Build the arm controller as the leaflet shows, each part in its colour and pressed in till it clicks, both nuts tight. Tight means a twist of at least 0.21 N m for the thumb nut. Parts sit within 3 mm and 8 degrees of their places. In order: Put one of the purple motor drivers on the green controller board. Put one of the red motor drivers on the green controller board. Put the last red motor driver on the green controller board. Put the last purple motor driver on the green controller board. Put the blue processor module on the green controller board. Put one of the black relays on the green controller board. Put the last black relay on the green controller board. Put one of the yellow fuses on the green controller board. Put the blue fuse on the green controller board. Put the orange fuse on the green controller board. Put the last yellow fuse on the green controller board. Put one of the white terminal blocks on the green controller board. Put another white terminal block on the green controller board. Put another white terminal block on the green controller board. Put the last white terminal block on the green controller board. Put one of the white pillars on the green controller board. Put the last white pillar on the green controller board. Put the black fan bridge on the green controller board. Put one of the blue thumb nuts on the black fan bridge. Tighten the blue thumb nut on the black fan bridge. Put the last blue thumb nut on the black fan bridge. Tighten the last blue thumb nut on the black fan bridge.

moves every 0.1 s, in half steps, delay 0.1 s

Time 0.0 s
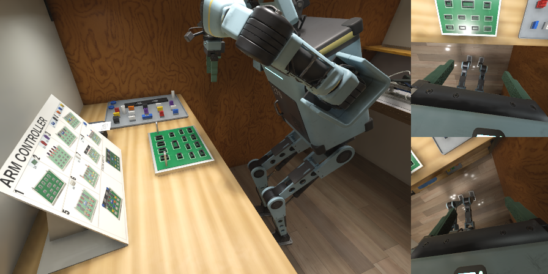C533 R518555525500600500487500599110e568506583 L509559441500600500488500599110e534516369

hold
B504501505
B514503518
B527505535
B539508550
B547510561
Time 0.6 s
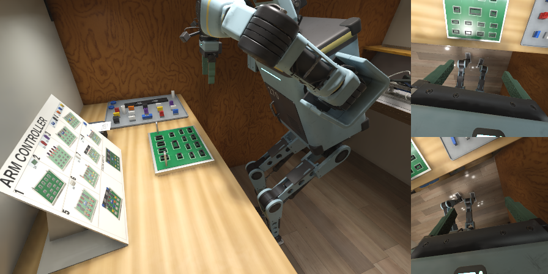C533 R507555515499600499480501598110e556506578 L503559431500600499481501598110e533516363

B551512565
B549511563
B543510556
B534508545
B522505529
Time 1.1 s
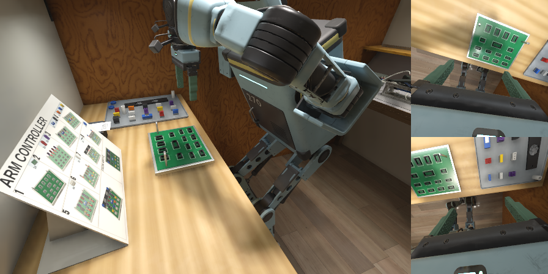C533 R471556478500600500458500591110e505506551 L487559395500600500459500591110e533516336

B509502512
hold
hold
hold
hold
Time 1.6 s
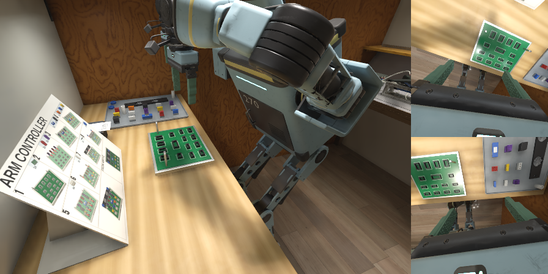C533 R468555472500600499455500589110e495506543 L487559390500600500456500590110e534516330

hold
hold
hold
R489518517500502500500 L521490479500492500500
R477540533500508500460 L542480457500484500500
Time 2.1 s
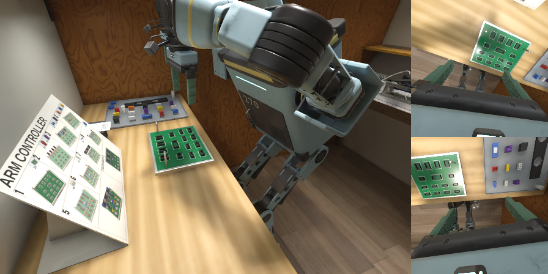C533 R467556472500600499455500589110e495506543 L487559390500600500455500589110e534516330

R472554546500530500460 L560470442500478500500
R466560554502556501460 L569466433500474500500e573486442
R464564558502566501470 L575466427500472500500e584486444
R464566558502568501500 L576466425501474498500e586494447
R463566559502570501500 L576466425499474497500e586500452
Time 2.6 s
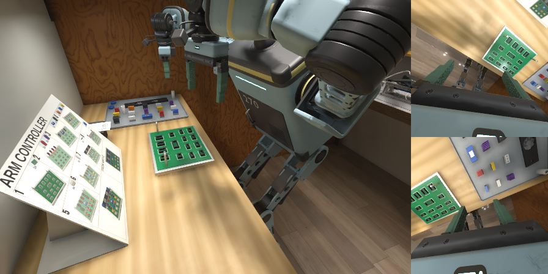C533 R458572485500600500495500600060e494519552 L504551372500600500436500577110e551513316

R463566559502570501500 L576464425499472497500e588502457
R465562556502566501500 L575464427500472500500
R470556550502556501500 L571466430500474500500
R477542538502534501500e508534514 L560472442499478497500
R482530529500514500500e513490505 L546478454499482497500
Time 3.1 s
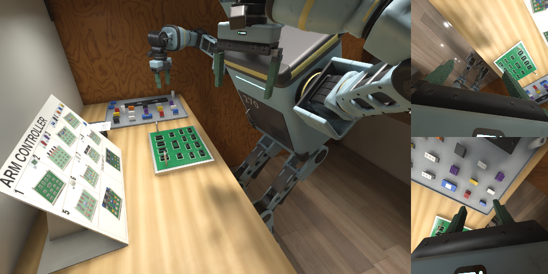C533 R449588499500600499550500586060e495539560 L524541353499600500419499558110e575515305

R490516518e511480501 L525488475
R497504505502502501500
R499500502 L498500499
R499500502500500500500
hold
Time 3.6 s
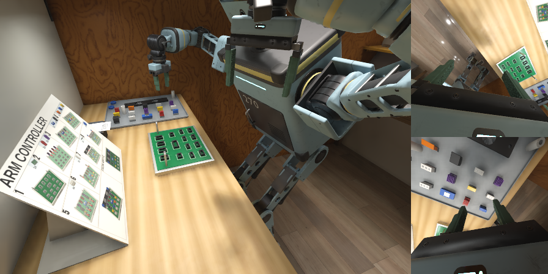C533 R447591502500600500554500584060e497538561 L528539348500600500416500554110e582516303

hold
hold
R500502500
R499504502498502499500e501510503
R497506501e500516504
R497508501496504500500e501514503
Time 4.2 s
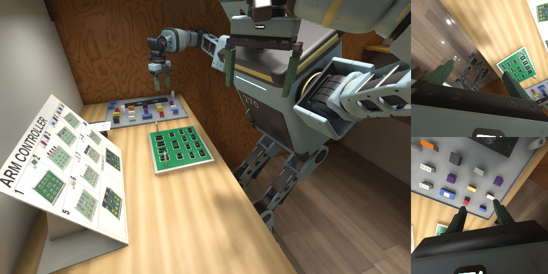C533 R447592502500600499554500584060e497538561 L528539348500600500416501554110e581516303

R497512501494504499500e501518503
R496514500495504497500e498524504
R495514497495504497500e496526503
R494516494495504497500e495528502
R495518493495502497500e495528502
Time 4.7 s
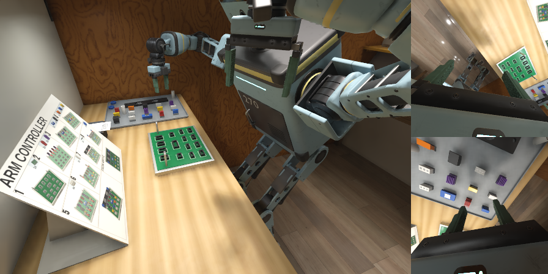C533 R446595502502600494557504582060e497544562 L528539348500600500416500554110e581517303

R493520487493502496500e491530500
R491520484493500496500e484532496
R490520481495500497500e483530493
R490518476495498497500
R490516472e479526488 Le499500502
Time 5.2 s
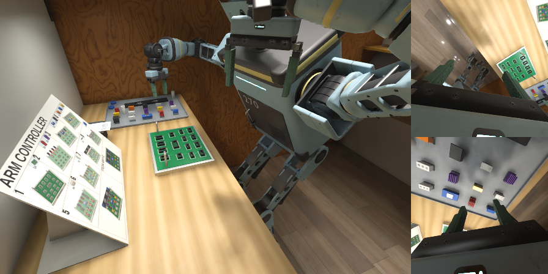C533 R443600498505599488558506581060e493552561 L528539348500600500416500554110e581517303

R489514471496496498500e476522485
R485512464497494501500e471518482
R485512464500494500500e468510480
R486508467500494500500e472506480
R486504467502494501500e468502475
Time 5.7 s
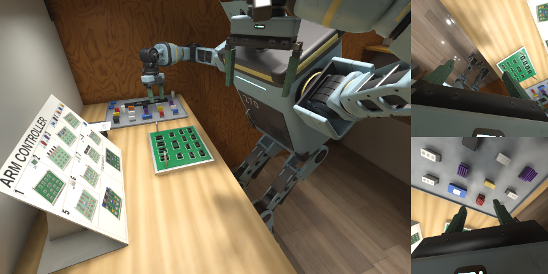C533 R440603489507599487554507584060e486558556 L528539348500600500416501554110e581516303

R487502470504494502500e469502474
R484498471505492503500e473496478
R487498474505492503500e472490476
R485492478507494504500e474486477
R486492481507496504500e478488478
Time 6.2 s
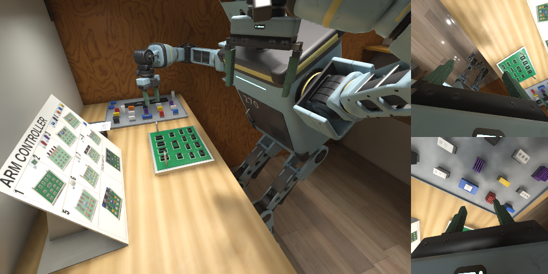C533 R436603481506599491548505588060e478557549 L528539348501600500416501554110e581516303

R486492483506496506500e484486484
R488492489506496506500e485482485
R489492491507496504500e487486486
R490492492505498503500e487486486
R492494493504498502500
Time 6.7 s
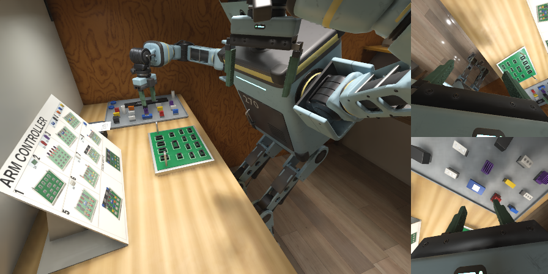C533 R433601478502600498545501590060e474553544 L528539348500600500416500554110e581517303

R493494496504498502500
R496496498
hold
R500500500
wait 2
R487508523500506500497
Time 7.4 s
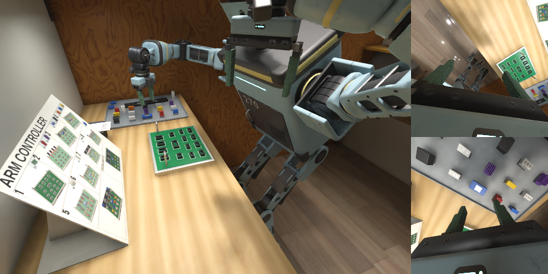C533 R432600477500600500544500590060e472552543 L528539348500600500416500554110e581517303

R476514548499516502476
R473516558499546502500
R473516553502576501500e517500519
R475524546502588501500e513500514
R479532541501584503500e510504510
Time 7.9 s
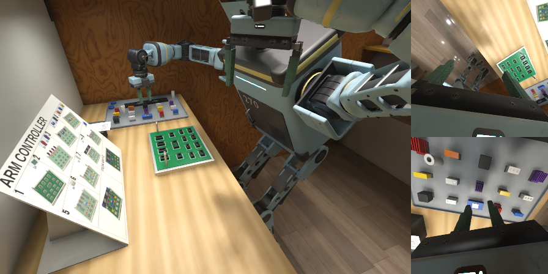C533 R425604489500600500577500564036e476553547 L528539348500600500416500554110e581517303

R487538527501558503500
R493536512500528500500
R498524504500510500500
R500508500
hold
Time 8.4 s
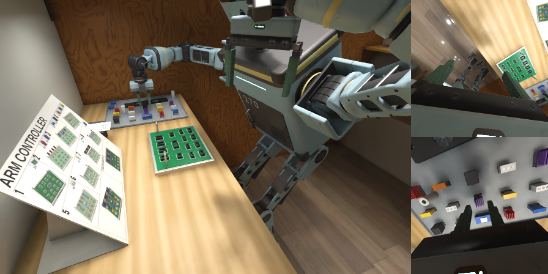C533 R422612494499600500595501531036e477554549 L528539348500600500416500554110e581517303

hold
hold
R498520499501498498500
R498540499501496498500
R497544501 L500500500
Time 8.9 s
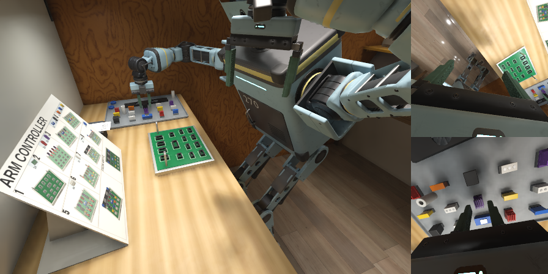C533 R422615494500600500595500533036e477555548 L528539348500600500416500554110e581517303

R499534502
R500518500
hold
hold
R500500500500500500475
hold
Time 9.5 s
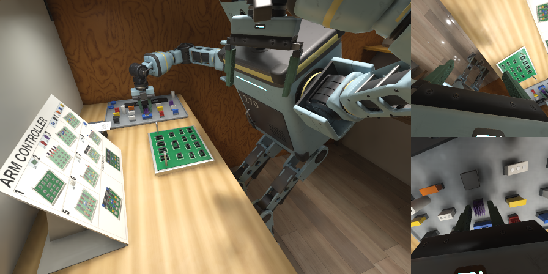C533 R422621494500600500594500533036e477556548 L528539348500600500416500554110e581517303

hold
hold
hold
hold
R500490500
R500478500
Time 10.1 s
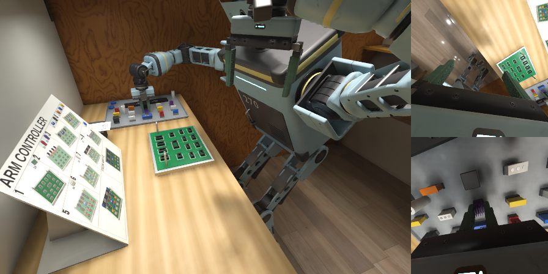C533 R422621494500600500594500533021e477556548 L528539348500600500416500554110e581517303

R501456498500498500500
R503436495500494500500
R506422481500482500500
R513420464499470497500
R524438440499464497500
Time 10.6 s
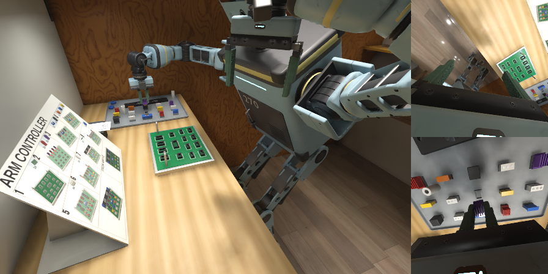C533 R423605491500600500591500542021e477554548 L528539348500600500416500554110e581517303

R532464422500464500500e472482468
R535482412500464500500e467484461
R534492409500464500500e465490456
R537498408500464500500e464494450
R537496408498464499500e463492443
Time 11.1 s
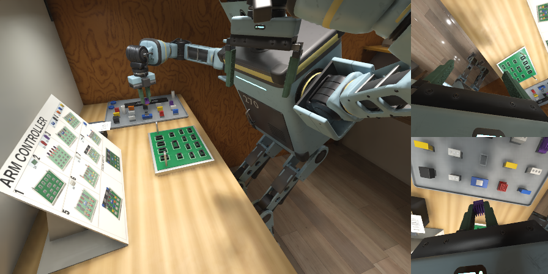C533 R433597469500600501571500571021e469550539 L528539348500600500416501554110e581517302

R537496408498464499500e463494438
R537496408500464500500e465496435
R537496408500464500500e467494431
R537496408498464499500e471490429
R537498408498464499500
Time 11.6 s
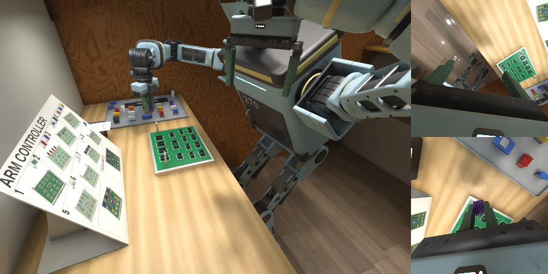C533 R443596444500600501542500591021e459548521 L528539348500600500416501554110e581517303

R538496407500464500500
R538496407500464500500
R537496408497464501500
R536496410497464501500
R537498408500464500500e497492411
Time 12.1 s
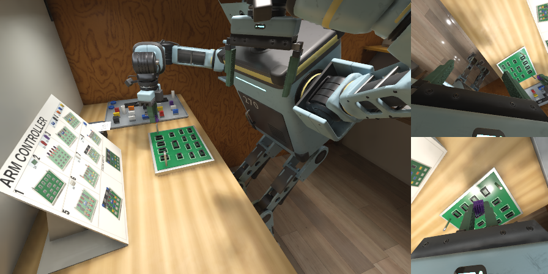C533 R454595419500600500509500600021e453547499 L528539348500600500416501554110e581517303

R537500408500464500500e502492405
R538506411498464499500e506498414
R532530426498464499500
R522550444499468502500
R513556468499480502500
